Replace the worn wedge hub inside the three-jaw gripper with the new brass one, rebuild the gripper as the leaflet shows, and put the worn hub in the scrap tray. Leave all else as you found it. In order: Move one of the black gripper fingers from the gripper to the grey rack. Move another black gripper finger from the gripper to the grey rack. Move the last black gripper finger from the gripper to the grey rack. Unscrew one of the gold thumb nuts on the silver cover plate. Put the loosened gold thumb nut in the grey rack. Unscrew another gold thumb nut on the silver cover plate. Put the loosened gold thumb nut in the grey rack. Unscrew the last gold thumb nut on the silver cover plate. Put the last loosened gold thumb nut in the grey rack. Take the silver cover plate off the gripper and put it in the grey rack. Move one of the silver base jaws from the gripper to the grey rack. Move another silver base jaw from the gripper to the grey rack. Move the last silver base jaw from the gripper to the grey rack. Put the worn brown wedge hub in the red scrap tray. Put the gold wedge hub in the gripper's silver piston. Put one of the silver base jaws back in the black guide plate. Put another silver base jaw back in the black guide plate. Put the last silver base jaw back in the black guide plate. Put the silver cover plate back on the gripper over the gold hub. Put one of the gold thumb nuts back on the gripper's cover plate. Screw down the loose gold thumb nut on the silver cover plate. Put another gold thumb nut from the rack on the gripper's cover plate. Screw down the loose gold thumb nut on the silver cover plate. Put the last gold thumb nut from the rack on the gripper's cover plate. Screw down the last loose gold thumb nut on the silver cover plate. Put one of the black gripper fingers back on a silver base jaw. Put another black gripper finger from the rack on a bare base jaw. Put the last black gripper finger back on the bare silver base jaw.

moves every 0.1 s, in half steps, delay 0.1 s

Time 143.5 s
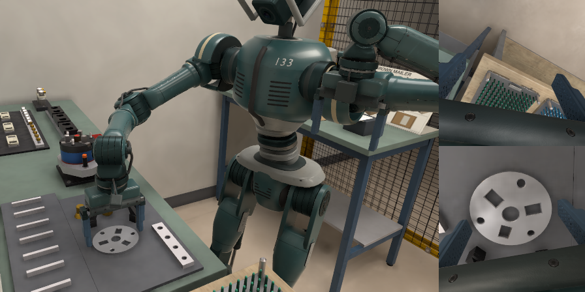C522 R445626417498600500417498444110e441573491 L566560414501600502578500437110e635531402

R495456509500508500460
R479446530500518500460
R463446553500528500460
R448452572500536500460
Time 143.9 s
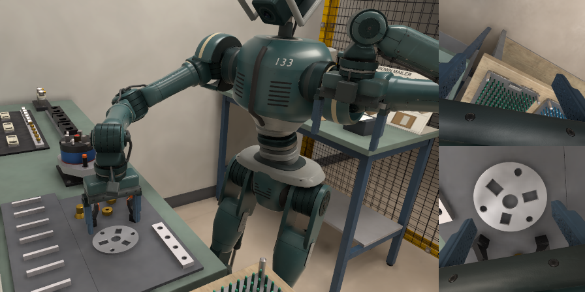C522 R443618420498600500413498450092e438571494 L566560414501600502578500437110e635531402

R440460582502540499460
R437464586501544497460
R440468587499546498462
R442470588500548500500
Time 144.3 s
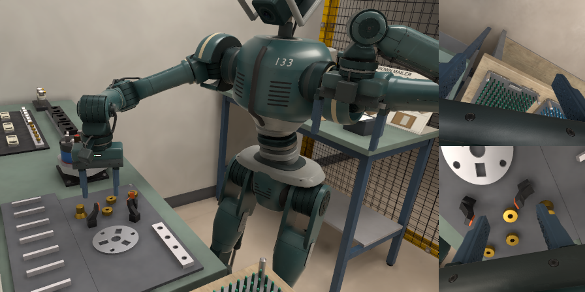C522 R431609438498600500402498478056e429568511 L566560414501600502578501437110e635531402

R444470587502550499500
R443470585502552499500e483474579
R441472584502552499500e486468578
R440472582502550499500
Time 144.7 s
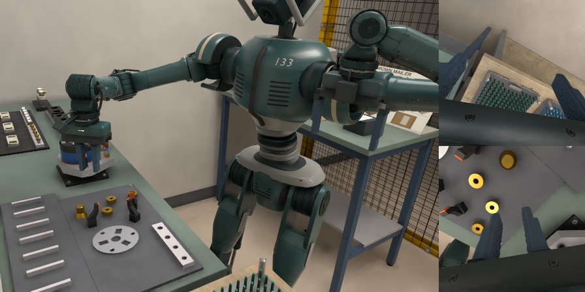C522 R420603455499600500401499512027e424565530 L566560414501600502578501437110e635531402

R438470583500550500500
R438470583500550500500
R440470582502548499500
R441470584503544501500
